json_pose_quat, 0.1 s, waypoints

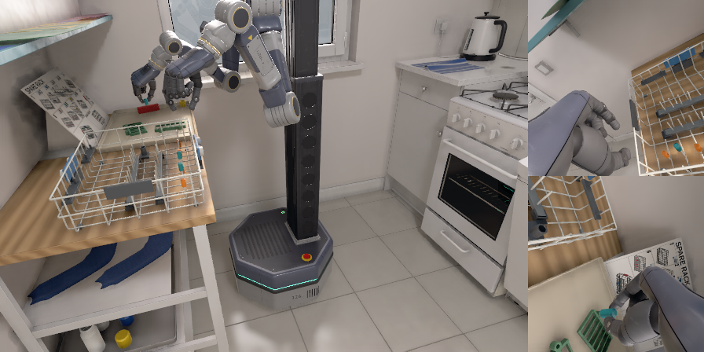R 486 -94 989, 17 -39 -90, 92 40 0, 1, tips 16 35 124, 16 57 126, 7 44 68, -10 41 60, -21 40 55. L 344 421 1097, 17 0 -98, -95 -26 -17, 17, tips 15 -24 124, 15 -69 125, 6 -43 75, -10 -41 66, -21 -40 59. Base. Camera 332 1215 1328, -19 -85 -50, -97 25 -6
{"right": {"position": [0.486, -0.094, 0.989], "rotation": [0.185, 0.534, 0.816, -0.120], "gripper": 0.001, "thumb": [0.016, 0.035, 0.124], "index": [0.016, 0.057, 0.126], "middle": [0.007, 0.044, 0.068], "ring": [-0.010, 0.041, 0.060], "little": [-0.021, 0.040, 0.055]}, "left": {"position": [0.344, 0.421, 1.097], "rotation": [0.052, -0.790, 0.607, -0.069], "gripper": 0.017, "thumb": [0.015, -0.024, 0.124], "index": [0.015, -0.069, 0.125], "middle": [0.006, -0.043, 0.075], "ring": [-0.010, -0.041, 0.066], "little": [-0.021, -0.040, 0.059]}, "base": [0.000, 0.000, 0.000]}

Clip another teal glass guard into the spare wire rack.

{"right": {"position": [0.469, -0.047, 0.990], "rotation": [0.184, 0.530, 0.819, -0.119], "gripper": 0.000, "thumb": [0.016, 0.041, 0.123], "index": [0.017, 0.052, 0.124]}, "left": {"position": [0.344, 0.421, 1.098], "rotation": [0.053, -0.786, 0.612, -0.068], "index": [0.015, -0.068, 0.125], "middle": [0.006, -0.044, 0.075], "ring": [-0.010, -0.040, 0.067], "little": [-0.022, -0.040, 0.059]}, "base": [0.000, 0.001, 0.000]}
